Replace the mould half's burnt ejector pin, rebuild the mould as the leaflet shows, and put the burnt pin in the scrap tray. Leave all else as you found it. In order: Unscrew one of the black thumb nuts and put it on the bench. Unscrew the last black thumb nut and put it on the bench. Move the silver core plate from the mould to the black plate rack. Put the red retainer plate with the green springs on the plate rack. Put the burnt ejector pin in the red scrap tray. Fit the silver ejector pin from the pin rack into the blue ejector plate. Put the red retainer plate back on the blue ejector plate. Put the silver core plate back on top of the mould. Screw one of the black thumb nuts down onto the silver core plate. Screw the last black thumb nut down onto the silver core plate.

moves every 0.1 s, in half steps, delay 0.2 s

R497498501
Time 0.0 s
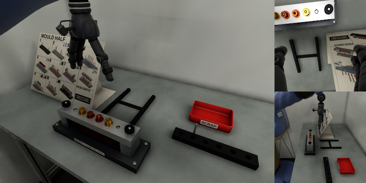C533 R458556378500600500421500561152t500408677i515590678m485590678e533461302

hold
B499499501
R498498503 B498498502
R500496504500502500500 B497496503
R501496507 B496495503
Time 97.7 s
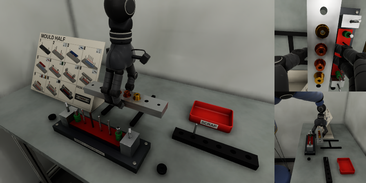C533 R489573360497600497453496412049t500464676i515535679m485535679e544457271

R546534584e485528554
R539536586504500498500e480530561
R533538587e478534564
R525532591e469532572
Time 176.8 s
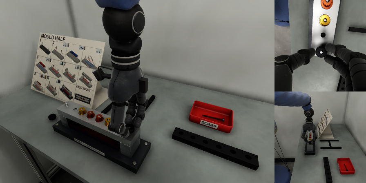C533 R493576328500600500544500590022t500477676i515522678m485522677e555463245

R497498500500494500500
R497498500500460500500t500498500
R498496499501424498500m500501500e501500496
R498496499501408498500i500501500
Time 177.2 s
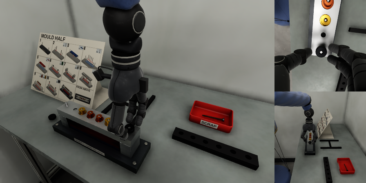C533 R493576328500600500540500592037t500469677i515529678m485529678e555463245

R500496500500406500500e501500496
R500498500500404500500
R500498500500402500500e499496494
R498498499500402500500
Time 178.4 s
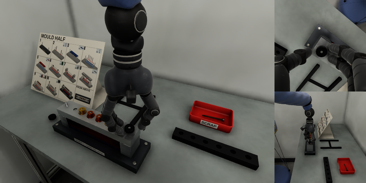C533 R494576329500600500401500486038t500469677i515530678m485530678e554459245

R496496502500400500500
R496496502500400500500e498494499
R494498501500402500500
R494498501500402500500e500496497
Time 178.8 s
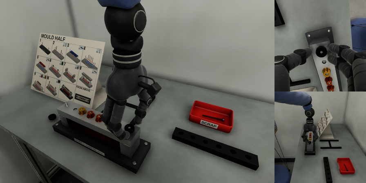C533 R494576329500600500436500423038t500469677i515530678m485530678e553458245

R496498499500402500500
R496496499500402500500e499496494
R496498499500402500500
R494498498500400500500e498494496
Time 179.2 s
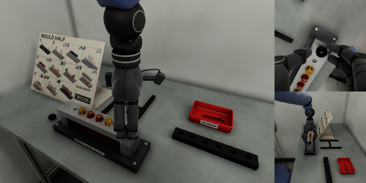C533 R493576329500600500503500400038t500469677i515530678m485530678e552456246

R494496498500402500500
R494496498500402500500e501494493
R497498498500402500500
R497498498500402500500e502498494
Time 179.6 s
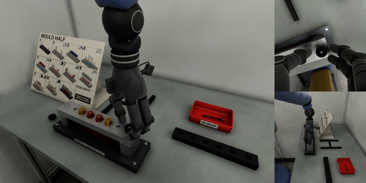C533 R493576329500600499569500427038t500469677i515530678m485530678e551454246

R497498498500400500500
R497496498500400500500e501496493
R498498496500402500500
R498498496500404500500e499494492
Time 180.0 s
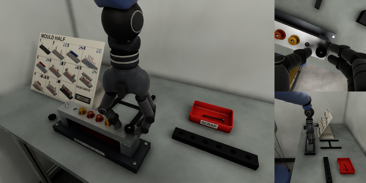C533 R493576329500600500600500492038t500469677i515530678m485530678e550453246

R497498498500408500500t500503500i500497500m500497500
R497498498500436500500t500512500i500489500m500488500
R497502498500472500500t500512500i500489500
R498502499t500512500i500488500m500488500
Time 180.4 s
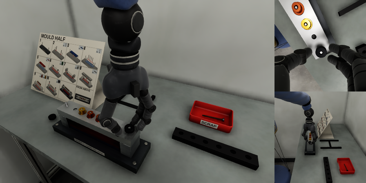C533 R493576328500600500586500551037t500469677i515529678m485529678e550451245

Rt500501500i500499500m500499500
Rt500505497i500498498m500497498
Rt500511494i500494496m500493496
R496500499500504500500t500514494i500491497m500490496
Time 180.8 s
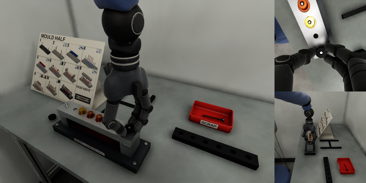C533 R493577328500600500579500561019t500478677i515520678m485520679e550452245

R497498500500536500500e501502498
R497496500500572500500m500490497
R496496502500594500500t500513495
R497498500500598500500i500492497e506512499
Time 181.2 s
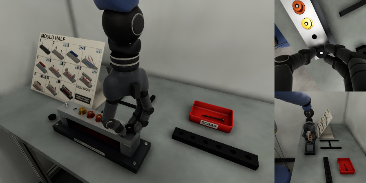C533 R493577328500600500589500546016t500480676i515519677m485519677e550452245

R499498502500598500500
R499496502501600498500e506510499
R499496502501600498500
R499496502500598500500e507512498
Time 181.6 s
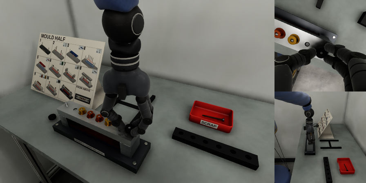C533 R493577329500600500597500477016t500480676i515519677m485519678e551453245

R500496500500598500500
R500496500500600500500e507510495
R500496500500600500500
R500496500500598500500e507510495
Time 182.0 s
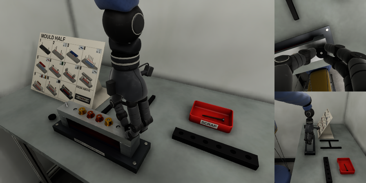C533 R493577329500600500557500418016t500480676i515519677m485519678e552455246

R500498500500598500500
R498496499501598498500e505512497
R498496499501600498500
R498496499500600500500e507510495
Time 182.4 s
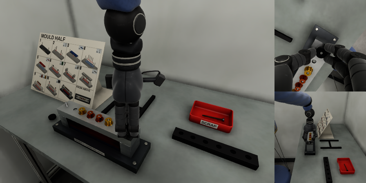C533 R493577329500600500488500401016t500480676i515519677m485519678e552457245

R500496497500598500500
R500496497500598500500e504510495
R498496499500598500500
R497496498500600500500e505510497
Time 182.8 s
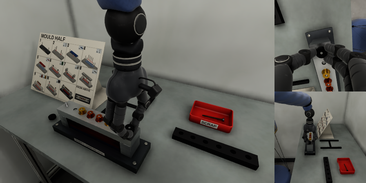C533 R494577329500600500425500434016t500480676i515519677m485519678e553458245

R497496498500600500500
R497496498500598500500e504508495
R497496498500598500500
R497496498500598500500
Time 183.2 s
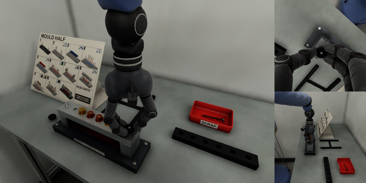C533 R494577329500600500400500501016t500480676i515519677m485519678e554460245

R496496499500596500500e505510497
R494494498498596499500
R494494498500596497500
R496496499501598498500e505510497
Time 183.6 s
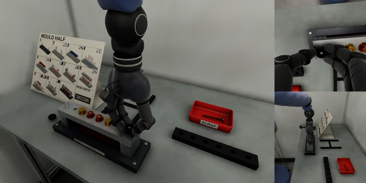C533 R494577328500600500425500566016t500480676i515519677m485519678e555462244

R496496499502600501500
R496494499500600500500e505508494
R496496499500598500500
R494496501500594500500t500511496i500493498m500492497e502504497
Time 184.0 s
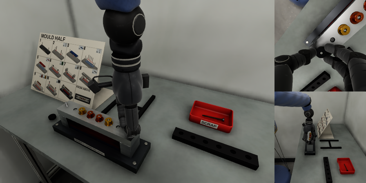C533 R494577328500600500488500599016t500480676i515519677m485519678e556463245

R497494500500566500500t500505499i500497499m500496499
R497492500500530500500t500499500i500501500m500501500
R497492500500508500500t500498500i500502500m500502500
Rt500498499i500503500m500503500
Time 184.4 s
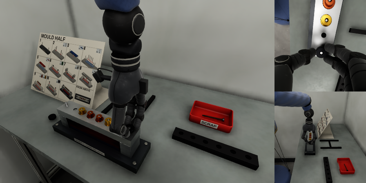C533 R493577328500600500541500591017t500479676i515519677m485519678e555463245

R498496499t500497499i500504500m500504500
Rt500492500i500508500m500508500
hold
Rm500505500
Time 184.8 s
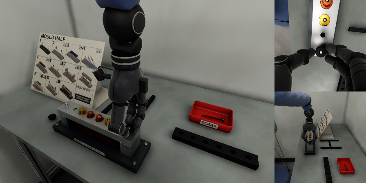C533 R493577328500600500544500590023t500476676i515522677m485522678e556463245

Ri500503500m500503500
R497496498500478500500
R498496499500442500500
R498498499500414500500e502500494
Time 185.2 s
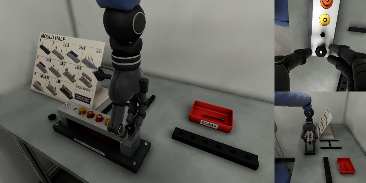C533 R493577328500600500543500590037t500469676i515529678m485529678e556463245

R500498500501406498500
R500498500501404498500e499498494
R500498500500404500500
R498496499500406500500e499498494
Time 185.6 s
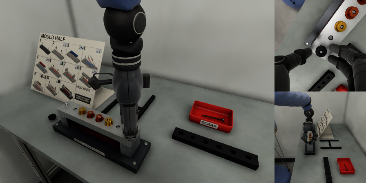C533 R494577328500600500483500599038t500469676i515530678m485530678e555463244

R500496500500406500500
R499496502500404500500e498496499
R499498502500402500500
R498496503501400498500e497496500
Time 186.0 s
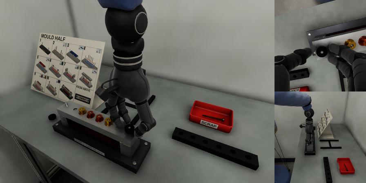C533 R494577328500600500423500564038t500469676i515530678m485530678e555462244

R497498500501402498500
R497496500498402499500e497494500
R497498500498402499500
R496496502500402500500e498496499
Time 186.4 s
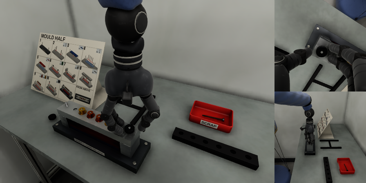C533 R494577329500600500400500497038t500469676i515530678m485530678e554460244

R494498501500402500500
R494498501500400500500e498494499
R494498501500400500500
R496496502500402500500e498494496
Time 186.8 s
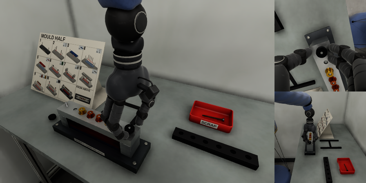C533 R494577329500600500428500431038t500469676i515530678m485530678e553459245

R494496501500402500500
R494496501500402500500e500496497
R494496498500402500500
R494498498500402500500e501498496
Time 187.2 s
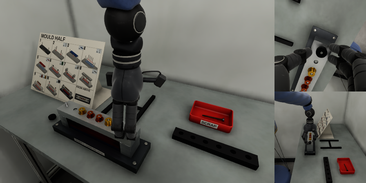C533 R493577329500600500483500401038t500469676i515530678m485530678e552457245

R494498498500402500500
R496496499500402500500e499494494
R497496498500402500500
R495496496500400500500e501496493
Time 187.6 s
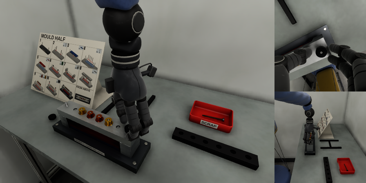C533 R493577329500600500560500420038t500469676i515530678m485530678e552455246

R495498496500400500500e501496493
R497498498500402500500
R497498498500402500500e501496493
R497498498500402500500
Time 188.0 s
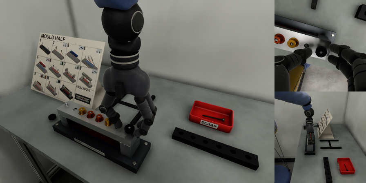C533 R493577329500600500598500481038t500469676i515530678m485530678e551453245

R497496498500402500500e501496493
R498498499500418500500t500506500i500494500m500494500
R498500499500452500500t500511500i500489500m500488500
R497504498t500511500m500488500
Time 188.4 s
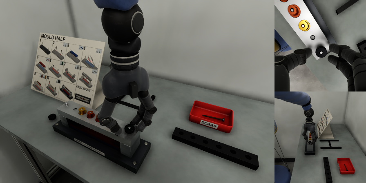C533 R493577328500600500587500550038t500469676i515530678m485530678e550452245

R497502498500498500500t500511500i500489500m500488500
Rt500500499i500501500m500500499
Rt500505497i500498498m500497497
Rt500510495i500494497m500493496
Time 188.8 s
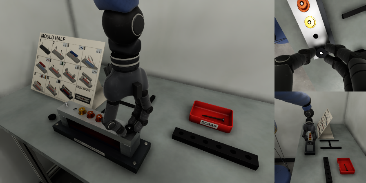C533 R493577328500600500579500561018t500479677i515520678m485519679e550452245

Rt500512495i500492497m500491497
R497496500500502500500t500511496
R497494500500532500500t500508498i500495499m500494499e501500496
R497494500501570498500
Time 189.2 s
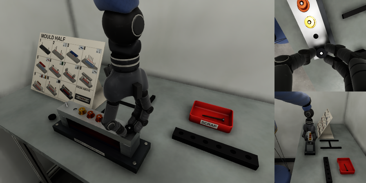C533 R493578328500600500579500561017t500480675i515519677m485519677e550452245

R499496502501592498500t500509497m500494498
R499496502500598500500t500511496i500494498m500492497e507510498
R499496502500598500500t500513495i500492497m500491497
R499496502500598500500e504508498
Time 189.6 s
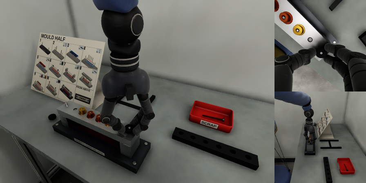C533 R493577328500600500599500514017t500479676i515519677m485519678e551453245

R499496502500600500500t500514495i500491497m500490497
R499496502500600500500
R499496502501598498500e507512498
R500496500501598498500
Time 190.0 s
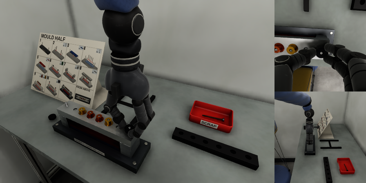C533 R493578329500600500583500445016t500480676i515519677m485519678e551454245

R500496500500600500500e505508497
R500496500500600500500
R498496499500598500500
R498496499500598500500e507512495
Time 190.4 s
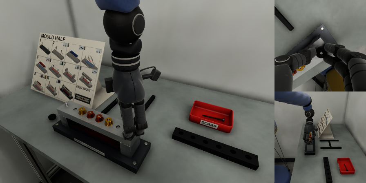C533 R493577329500600500525500403016t500480676i515519677m485519678e552456246

R500496497500598500500
R500496497501598498500e504508495
R500496497500600500500
R500496497500600500500e504508495
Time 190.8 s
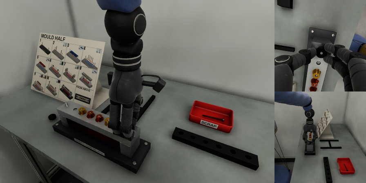C533 R493578329500600500455500411016t500480676i515519677m485519678e553458245

R500496497500598500500
R497496498498598499500
R497496498500600500500e505512497
R497494498500600500500
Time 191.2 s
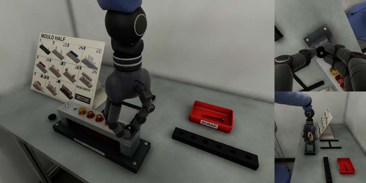C533 R494578329500600501411500455016t500480676i515519677m485519678e554459245

R497494498500598500500e505508494
R497496498500598500500
R497494498500598500500e504508495
R497494498500598500500
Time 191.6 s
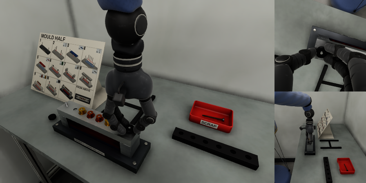C533 R494578329500600500406500535016t500480676i515519678m485519678e554461244

R496496499500600500500
R496496499500598500500e504510498
R496496499500596500500
R494496501501596498500e504506498
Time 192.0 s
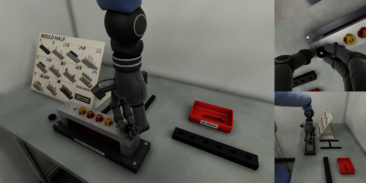C533 R494578328500600500453500588016t500480676i515519678m485519678e555463244

R496496499500596500500
R496496499500596500500t500512495i500492497e502506497
R496492499500570500500t500505498i500496499m500496499
R498488499500534500500t500499500i500501500m500501500
